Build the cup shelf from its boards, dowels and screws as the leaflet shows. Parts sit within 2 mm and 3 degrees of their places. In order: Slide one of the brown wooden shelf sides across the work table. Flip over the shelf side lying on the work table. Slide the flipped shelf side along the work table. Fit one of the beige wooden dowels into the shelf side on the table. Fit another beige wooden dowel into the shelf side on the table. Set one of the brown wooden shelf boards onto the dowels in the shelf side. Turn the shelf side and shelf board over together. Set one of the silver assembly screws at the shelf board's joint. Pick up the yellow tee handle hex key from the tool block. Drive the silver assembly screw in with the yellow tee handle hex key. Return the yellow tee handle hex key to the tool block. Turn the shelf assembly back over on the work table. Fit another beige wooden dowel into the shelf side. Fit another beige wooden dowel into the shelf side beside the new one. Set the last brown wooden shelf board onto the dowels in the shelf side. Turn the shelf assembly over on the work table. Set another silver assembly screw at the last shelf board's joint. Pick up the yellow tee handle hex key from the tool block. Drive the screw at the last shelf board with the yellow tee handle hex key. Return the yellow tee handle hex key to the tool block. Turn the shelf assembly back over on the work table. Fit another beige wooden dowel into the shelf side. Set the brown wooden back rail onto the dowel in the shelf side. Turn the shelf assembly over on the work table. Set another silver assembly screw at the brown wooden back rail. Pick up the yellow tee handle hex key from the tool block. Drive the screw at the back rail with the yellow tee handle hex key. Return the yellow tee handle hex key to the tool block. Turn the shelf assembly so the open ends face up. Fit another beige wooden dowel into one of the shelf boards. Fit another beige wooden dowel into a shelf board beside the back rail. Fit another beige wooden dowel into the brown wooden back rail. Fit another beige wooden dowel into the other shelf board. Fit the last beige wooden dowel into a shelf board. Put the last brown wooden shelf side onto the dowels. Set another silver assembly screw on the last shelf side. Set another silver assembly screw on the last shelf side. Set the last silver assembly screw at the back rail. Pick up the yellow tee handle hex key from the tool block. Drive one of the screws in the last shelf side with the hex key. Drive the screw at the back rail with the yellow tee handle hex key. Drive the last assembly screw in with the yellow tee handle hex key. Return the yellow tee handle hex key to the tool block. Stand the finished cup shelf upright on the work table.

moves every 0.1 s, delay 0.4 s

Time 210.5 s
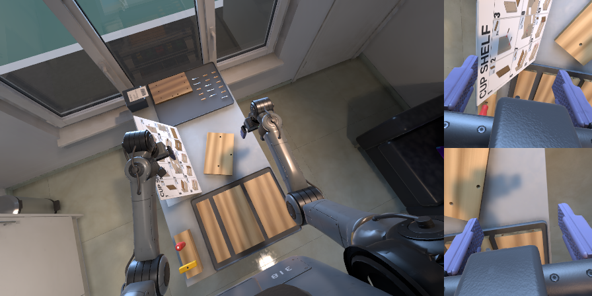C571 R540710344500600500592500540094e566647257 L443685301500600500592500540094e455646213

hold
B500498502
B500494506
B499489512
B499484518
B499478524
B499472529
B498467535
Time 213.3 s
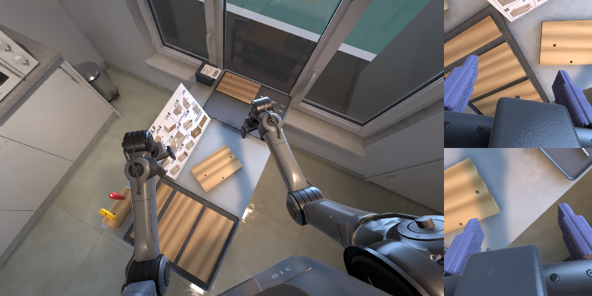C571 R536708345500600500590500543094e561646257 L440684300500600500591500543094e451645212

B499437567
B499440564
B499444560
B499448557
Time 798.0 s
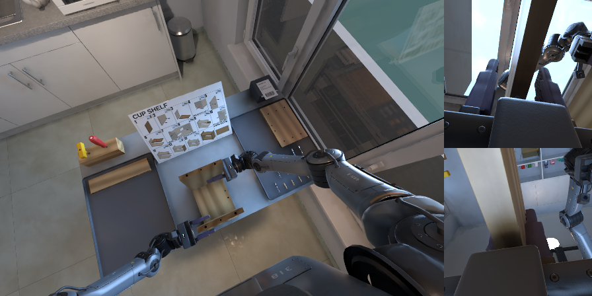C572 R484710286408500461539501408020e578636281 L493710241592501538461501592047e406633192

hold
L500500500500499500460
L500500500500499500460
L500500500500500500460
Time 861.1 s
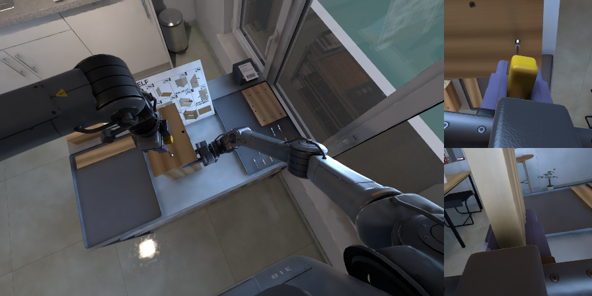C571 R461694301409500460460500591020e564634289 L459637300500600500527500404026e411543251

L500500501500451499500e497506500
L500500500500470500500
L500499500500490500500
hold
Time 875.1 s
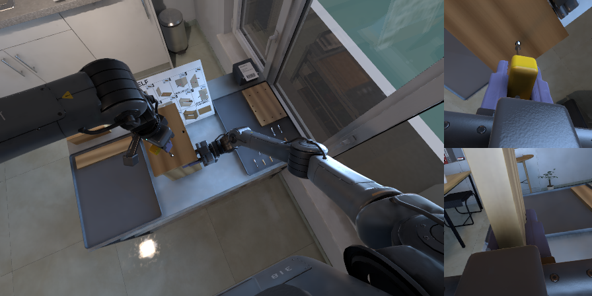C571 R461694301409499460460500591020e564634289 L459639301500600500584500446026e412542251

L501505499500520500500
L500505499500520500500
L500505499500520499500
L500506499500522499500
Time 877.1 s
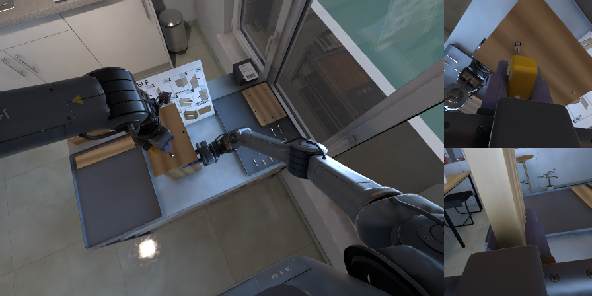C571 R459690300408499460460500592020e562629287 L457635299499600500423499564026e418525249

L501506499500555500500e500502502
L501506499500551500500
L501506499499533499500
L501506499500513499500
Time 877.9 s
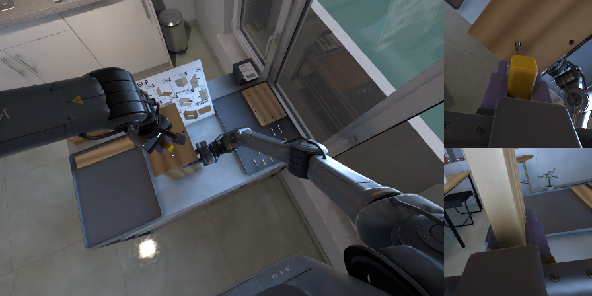C571 R461694301409499460460500591020e564634289 L459640301500600500556500583026e421528250

L500500498500499499500
L500497498
L500494499499496500500
L500495499499477500500
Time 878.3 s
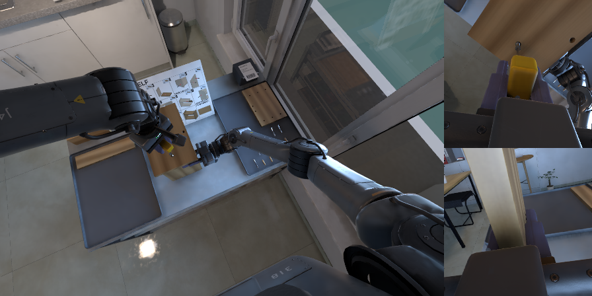C571 R461694301409499460460500591020e564634289 L459640301499600500558500582026e422528251

L500498500500457500500
L500500501500449500500
L500501501500448500500
L500500501500447500500
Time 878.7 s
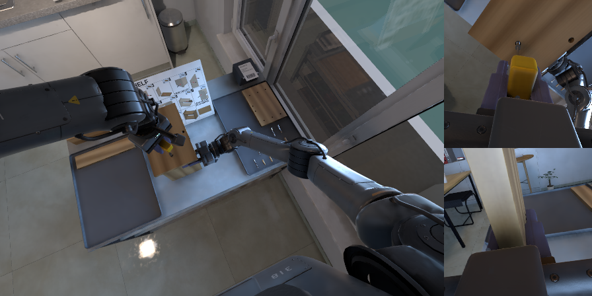C571 R461694301409499459459500591020e564634289 L459639300500600501555500584026e421527250

L500500501500447500500e493511500
L500500501500447500500
L500500500500447500500
L500499500500448500500
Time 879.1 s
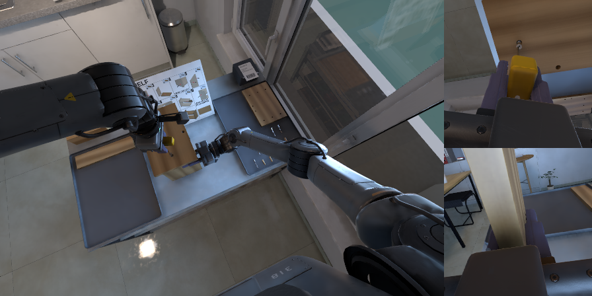C571 R461694301409500459459500591020e564634289 L459638300500600500485500599026e417533250

L500500500500448500500e495510502
L500500501500447501500
L500500501500447500500
L501500501500447500500e497508500
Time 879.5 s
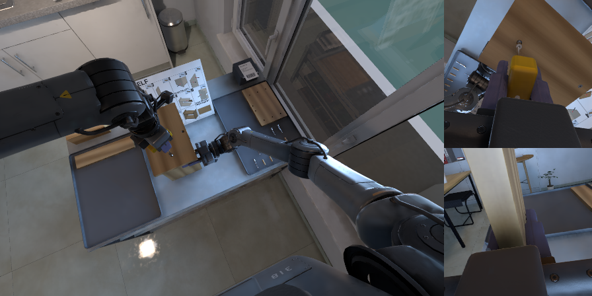C571 R461693301409499460459500591020e565634289 L459638300500600500418500557026e413538250

L500499500500447500500e501499500
L499500500500447500500
L499500500500447500500e501497500
L500501500500447500500
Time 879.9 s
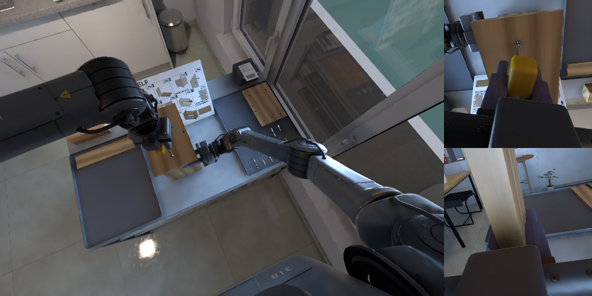C571 R459690300408500460460500592020e562629287 L457634299500600500402500480026e408539250

L500499501500448500500e500502500
L499500500499447500500e502497500
L499499501500447500500
L500499501500447500500e501498500
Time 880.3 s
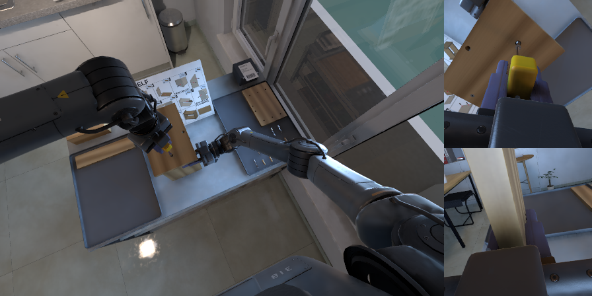C571 R461694301409499459459500591020e564634289 L459639300500600500449500414026e411544251

L500500500500447500500e501498500
L500500500500447500500e501498500
L499500500500447500500e500498500
L499499500500447500500
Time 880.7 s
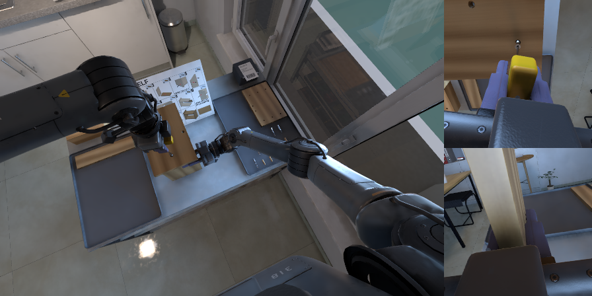C571 R461694301409500459459500591020e564634289 L459638301500600500527500404026e411544251

L500499501500451499500e496509500
L500500500500470500500
L500500500500490500500
hold
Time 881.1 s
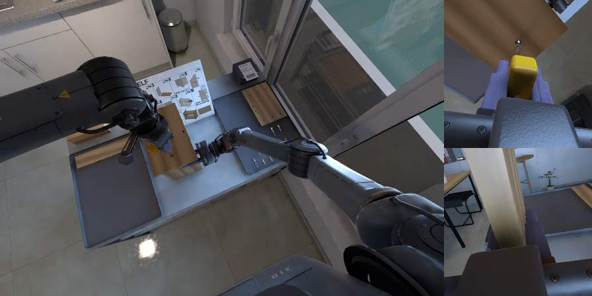C571 R461694301409499459459500591020e564633289 L459638300500600500589500454026e411543251

hold
hold
hold
L499499501
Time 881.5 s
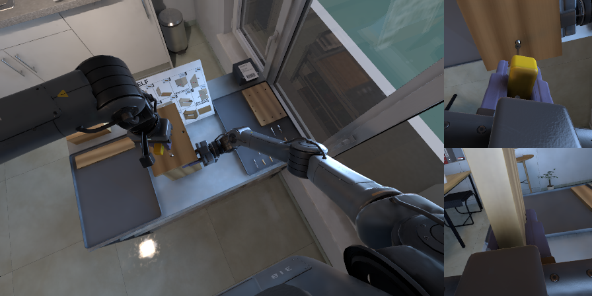C571 R461694301409500459459500591020e564634289 L459638300500600500600500500026e410545251

hold
hold
hold
hold
hold
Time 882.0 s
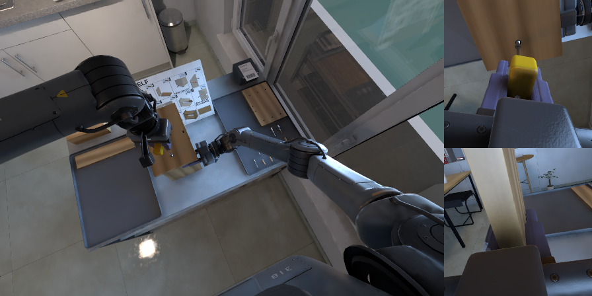C571 R461694301409499459459500591020e564634289 L459638300501600500600499500026e410546251

hold
hold
hold
hold
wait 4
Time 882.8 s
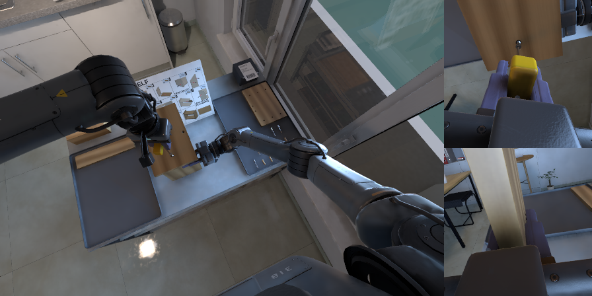C571 R461694301409500459459500591020e564634289 L459638300501600500600499500026e410546251

hold
hold
hold
hold
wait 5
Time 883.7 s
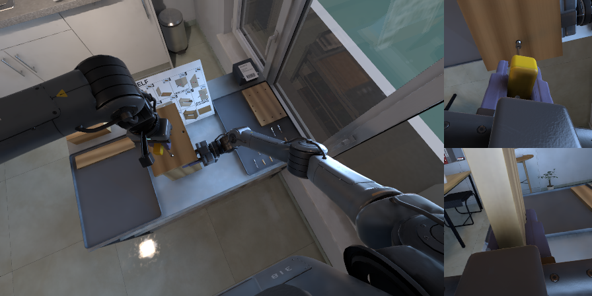C571 R461694301409499460460500591020e564634289 L459638300501600500600499500026e410546251

hold
hold
hold
hold
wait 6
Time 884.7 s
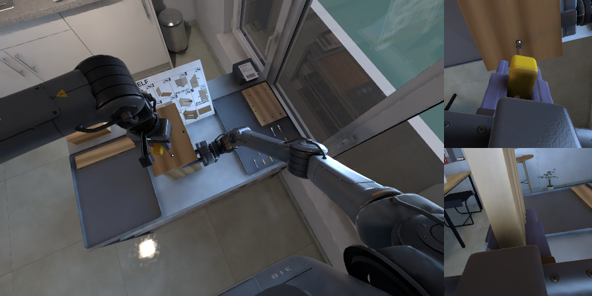C571 R461694301409500460460500591020e564634289 L459638300501600500600499500026e410546251

L501500501500501500500
L501500501500502500500
L500501500
L500502500
L500503501
L500503501
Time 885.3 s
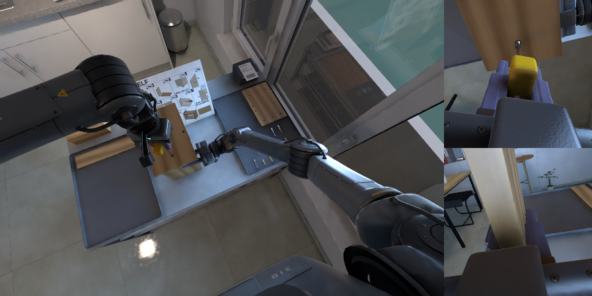C571 R461694301409499460460500591020e564634289 L459638301501600500600499498026e410546251

L500503500
L500504500
hold
hold
